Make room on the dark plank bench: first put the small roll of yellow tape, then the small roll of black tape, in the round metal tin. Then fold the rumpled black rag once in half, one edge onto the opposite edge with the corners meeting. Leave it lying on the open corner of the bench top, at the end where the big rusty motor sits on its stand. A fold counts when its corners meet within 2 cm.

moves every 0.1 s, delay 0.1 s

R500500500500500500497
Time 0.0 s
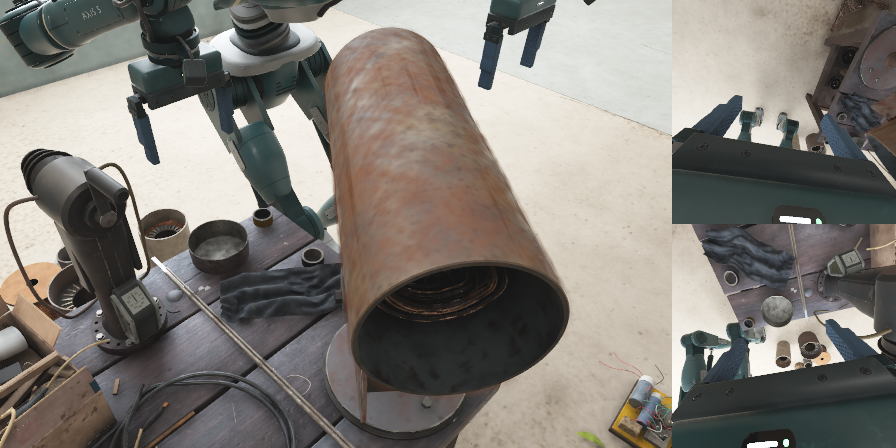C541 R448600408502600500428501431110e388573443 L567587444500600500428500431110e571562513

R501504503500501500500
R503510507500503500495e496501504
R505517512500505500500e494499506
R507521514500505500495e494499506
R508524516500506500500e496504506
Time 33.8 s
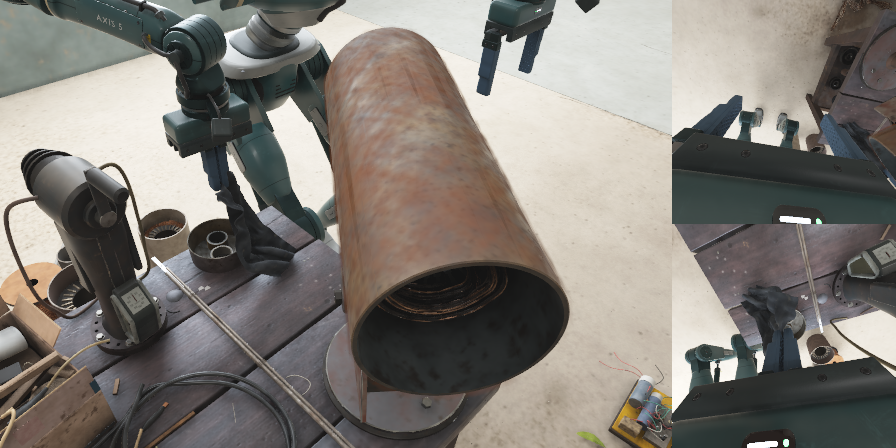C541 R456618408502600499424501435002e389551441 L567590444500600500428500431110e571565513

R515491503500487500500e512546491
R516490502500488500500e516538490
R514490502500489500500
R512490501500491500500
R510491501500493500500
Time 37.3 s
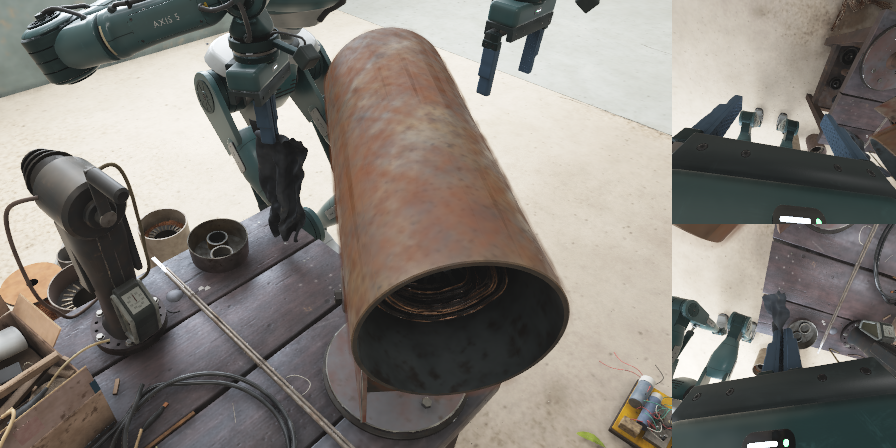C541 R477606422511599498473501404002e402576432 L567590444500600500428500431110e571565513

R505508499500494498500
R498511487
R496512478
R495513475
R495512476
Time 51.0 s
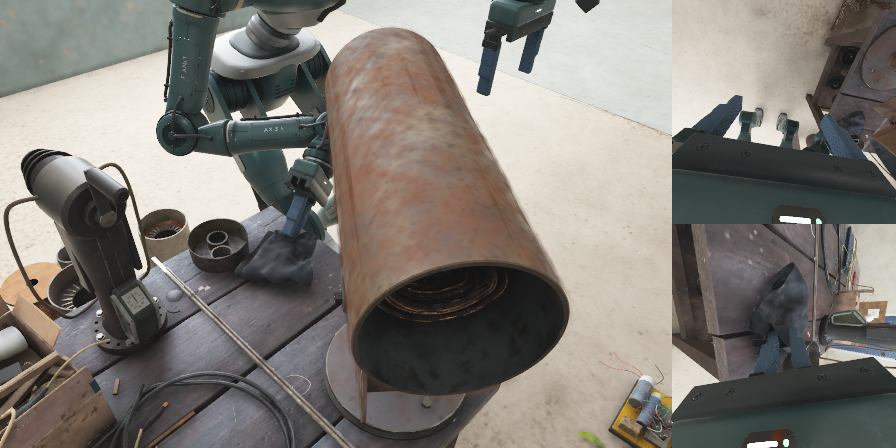C541 R479656421466558426475419448016e425632473 L567590444500600500428500431110e571565513

R504494507e505504511
R504493510e506505512
R505491513e507506515
R506490514e509507518
R506490513e510506520
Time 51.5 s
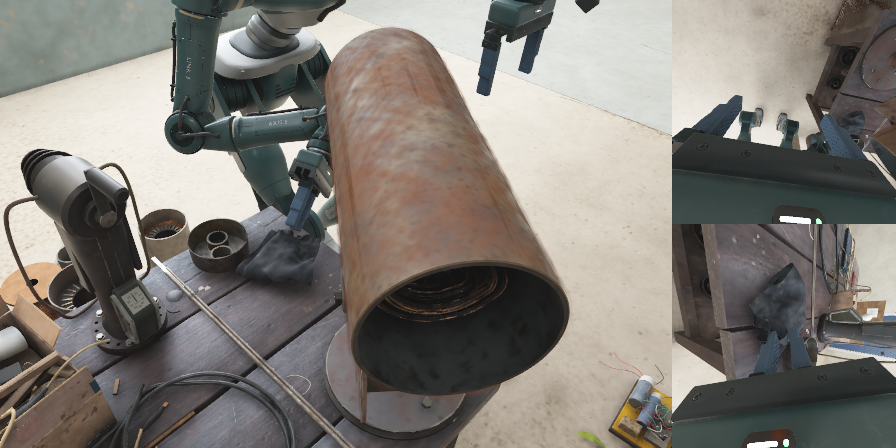C541 R481653425466558426475419447016e427634478 L567590444500600500428500431110e571565513

R505491511e510505520
R503495507e506503513
Re502502505
R500500500
hold
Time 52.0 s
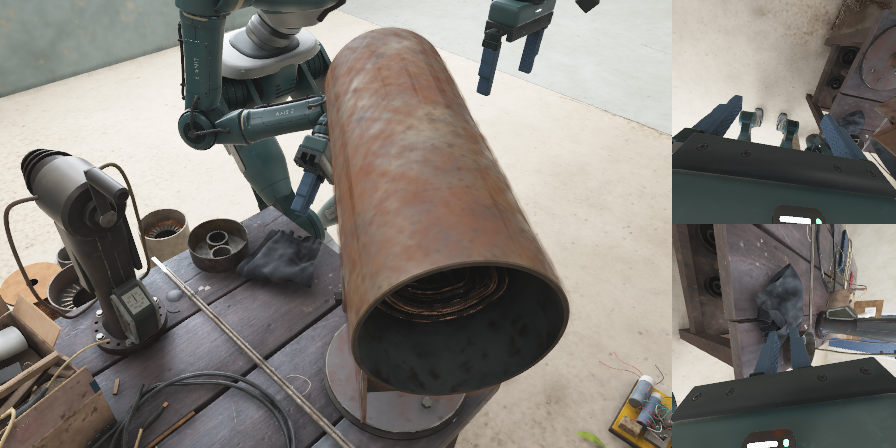C541 R483649430466558426475419447016e431637486 L567590444500600500428500431110e571565513

hold
R501501500498502497500e502501506
R501501500497504495505e505502512
R501501501497506494500e508502519
R501502501497507493500e509502522
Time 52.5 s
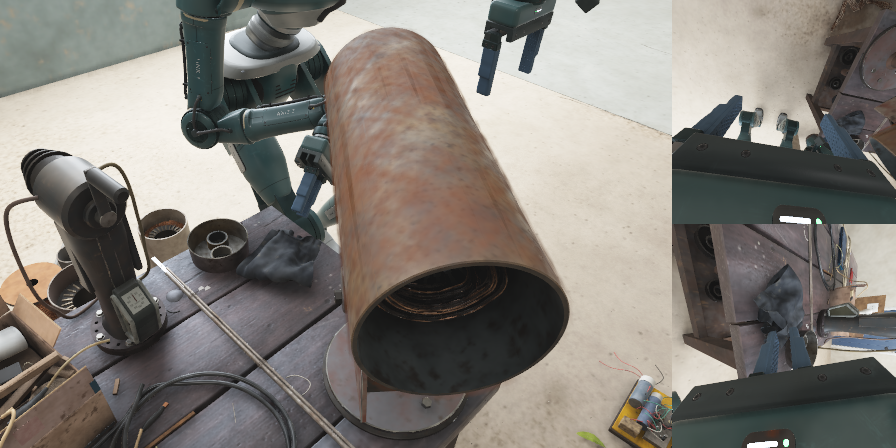C541 R483649430466558426468419451021e433637490 L567590444500600500428500431110e571565513

R502502501496507492500e510502523
R502503501495508491500
R501502501495508491500
R501502501495509491500
R501502501495509490500e503500502
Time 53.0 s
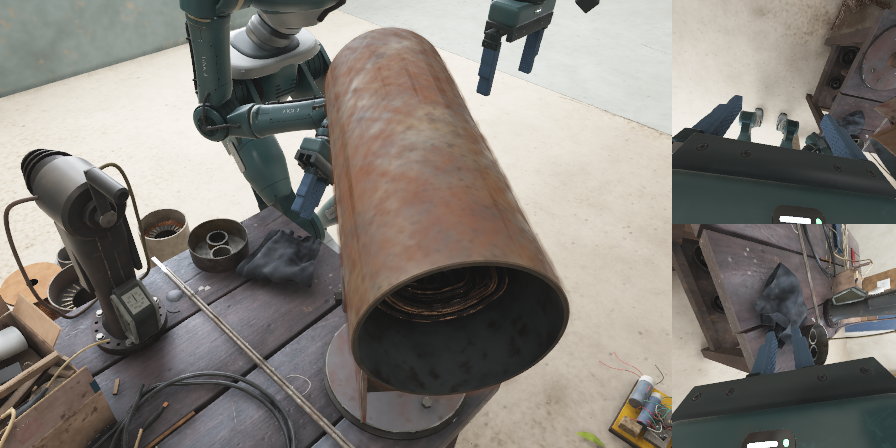C541 R484650430465558426451421462021e436638497 L567590444500600500428500431110e571565513

R502503501494509489505
R501503501494510489500e501500497
R501503501494511489500
R501503500494511488500e502500496
R501503501494510488500
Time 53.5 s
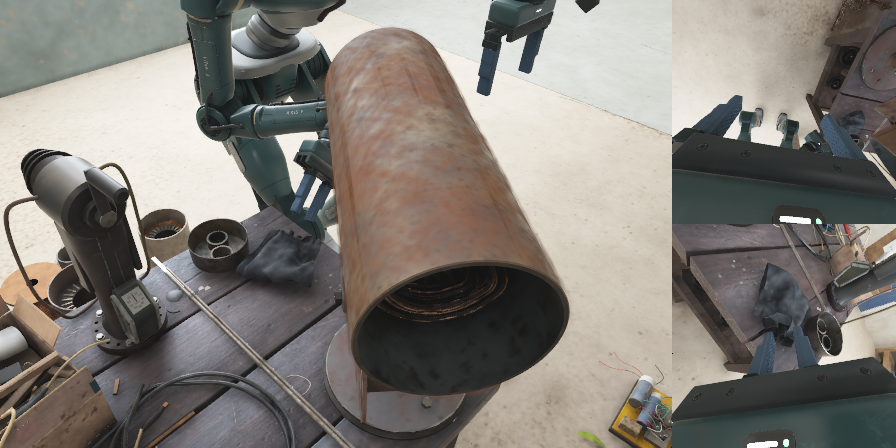C541 R484652431462557427431430481026e438638497 L567590444500600500428500431110e571565513

R501503501494511488500e501500497
R502504502494511488505
R502503501494511488500e502500496
R501504502494511488500e500500494
R501503501494511488500e500500496
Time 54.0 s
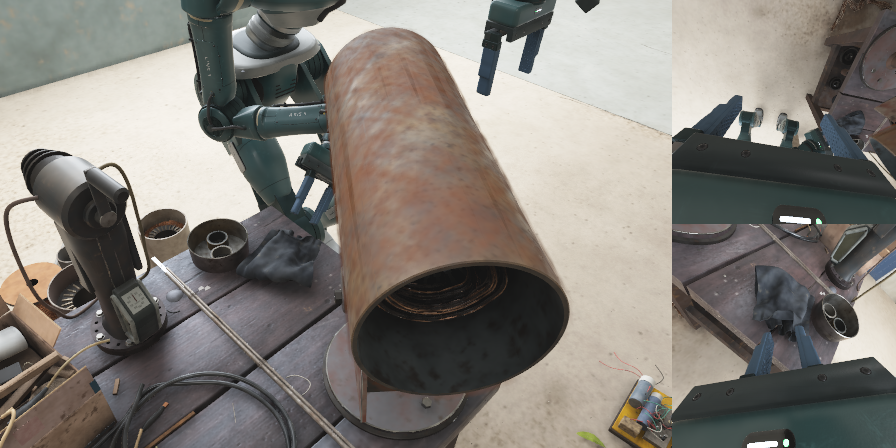C541 R485654431460557428415448506031e439638496 L567590444500600500428500431110e571565513

R502504501494511488500e502500499
R502503501494511488500e503501500
R501503502494510488505e501501499
R501503502494510489500
R501503501495510489500e501499498
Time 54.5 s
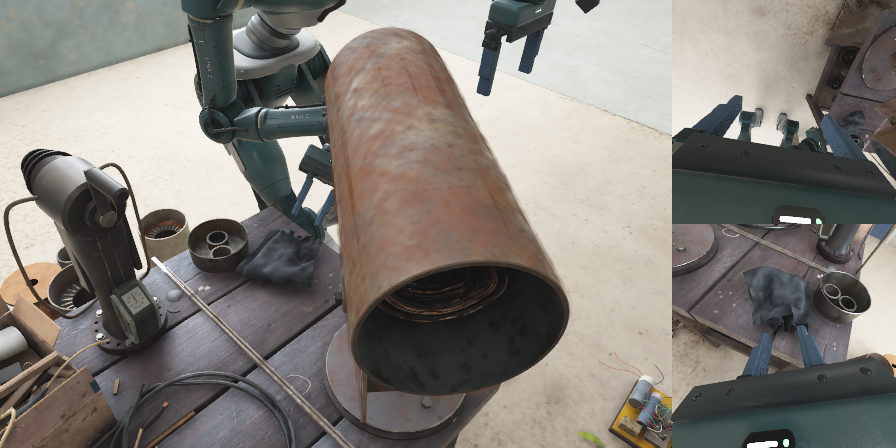C541 R485655432459558430409467525036e440638496 L567590444500600500428500431110e571565513

R502504501495509490500
R502503500495509490500
R501503501495508491500e501501500
R501502501495508491500
R501502501496507492500
